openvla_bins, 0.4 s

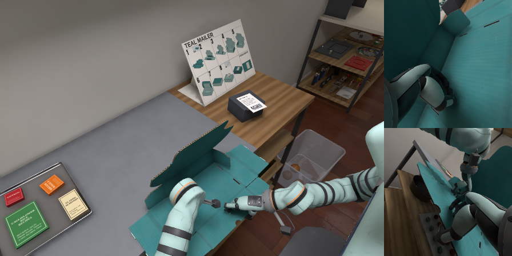R 136 275 777, -33 64 70, -92 -38 -9, 25, tips 13 13 91, 14 64 91, 5 36 62. L -9 236 810, 1 74 68, 12 67 -73, 1, tips 15 -29 89, 15 -50 89, 5 -36 62. Base. Camera 1575, 0 -73 -68

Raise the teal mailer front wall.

127 122 124 128 129 127 81 128 128 128 127 129 129 128 128 128 128 128 128 128 128 128 16 128 128 128 128 128 128 128 128 128 128 128 128
